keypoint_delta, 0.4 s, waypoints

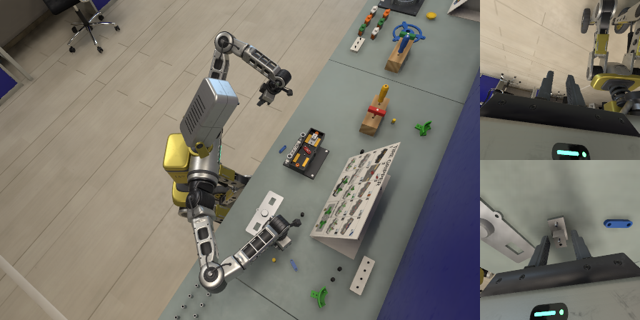R -20 1288 289, -9 99 -6, 63 1 -78, 42. L -56 1172 942, -50 85 16, -30 0 -95, 26. Base. Camera 1316, -12 88 47, 99 13 0

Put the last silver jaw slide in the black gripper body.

R499500501527501467477500529 L499500501501500500500500500 B500500501
